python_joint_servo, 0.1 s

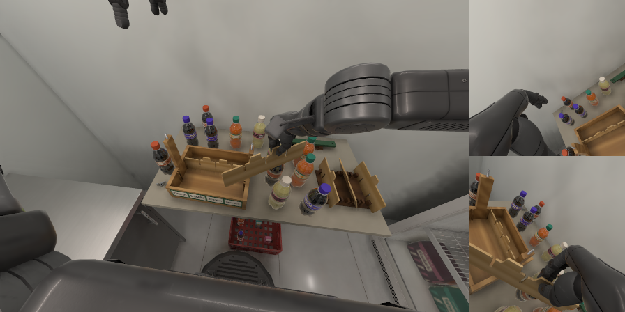R joints 117 41 -98 132 77 -70 69, 361 -70 1176, 1 -3 -100, 89 45 0, 0, tips 15 40 124, 24 53 126, 7 54 125, -11 42 56, -22 42 51. L joints 124 41 -63 96 90 -115 54, 389 198 1441, 0 0 -100, -100 0 0, 96, tips 15 12 123, 24 -105 124, 6 -106 125, -10 -40 66, -22 -39 60. Torso joints 396. Head 7 50. Camera 68 9 1484, 64 8 -77, 12 -99 0
right.servo_j([2.047, 0.722, -1.708, 2.302, 1.345, -1.228, 1.199])
right.gripper.move(0.000)
right.move_thumb(0.015, 0.040, 0.124)
right.move_index(0.024, 0.053, 0.126)
right.move_middle(0.007, 0.054, 0.125)
right.move_ring(-0.011, 0.042, 0.056)
right.move_little(-0.022, 0.042, 0.051)
left.servo_j([2.158, 0.714, -1.095, 1.672, 1.572, -2.012, 0.950])
left.gripper.move(0.096)
left.move_thumb(0.015, 0.012, 0.123)
left.move_index(0.024, -0.105, 0.124)
left.move_middle(0.006, -0.106, 0.125)
left.move_ring(-0.010, -0.040, 0.066)
left.move_little(-0.022, -0.039, 0.060)
torso.move(0.396)
head.move(0.124, 0.873)

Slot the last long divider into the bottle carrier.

right.servo_j([2.053, 0.458, -1.724, 2.267, 1.279, -1.336, 1.572])
right.move_thumb(0.018, 0.056, 0.118)
right.move_index(0.022, 0.045, 0.123)
right.move_middle(0.006, 0.047, 0.122)
right.move_ring(-0.011, 0.043, 0.056)
right.move_little(-0.021, 0.041, 0.051)
left.servo_j([2.158, 0.714, -1.095, 1.671, 1.573, -2.013, 0.950])
left.move_index(0.024, -0.106, 0.124)
left.move_middle(0.005, -0.106, 0.125)
left.move_little(-0.021, -0.039, 0.061)
